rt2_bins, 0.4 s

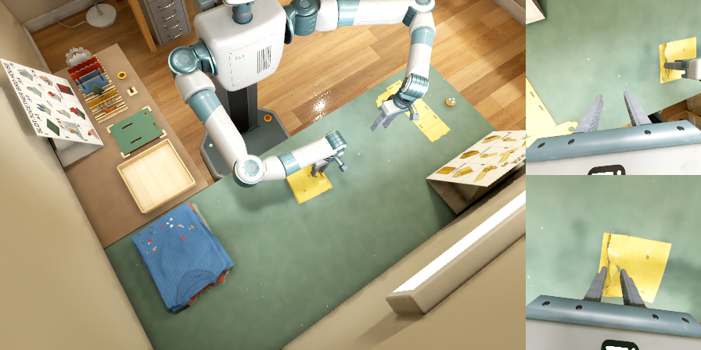R 529 94 32, 0 -10 -99, -3 -99 10, 32. L 519 375 173, -2 -17 -98, -10 -98 17, 50. Base. Camera 897 -388 1452, -31 18 -94, 48 88 1

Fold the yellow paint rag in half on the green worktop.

0 128 144 128 133 128 128 190 128 128 128 128 128 128 156 128 128 128
